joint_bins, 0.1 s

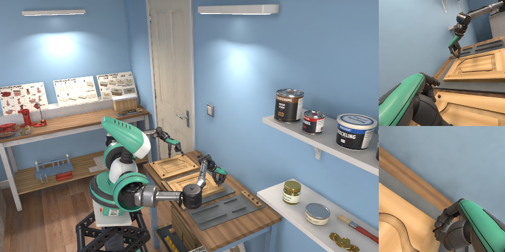R joints 107 34 -86 94 60 -72 58, 642 -66 65, 0 0 -100, 99 11 0, 3, tips 15 37 124, 24 53 125, 6 56 125, -10 43 56, -22 41 51. L joints 136 95 -116 109 135 -54 -41, 495 305 108, 6 -41 -91, -68 65 -34, 72, tips 15 12 123, 15 -105 124, 6 -44 74, -10 -40 66, -21 -40 59. Torso joints 130. Base. Camera -81 -1460 1089, 33 86 -38, 93 -37 -2

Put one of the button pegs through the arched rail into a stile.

128 129 128 128 128 128 128 0 128 128 128 128 128 128 128 128 128 128 128 128 128 128 128 128 128 128 128 128 128 128 189 128 128 128 128 128 128 128 128 128 128 128 128 128 128 128 128 128 128 128
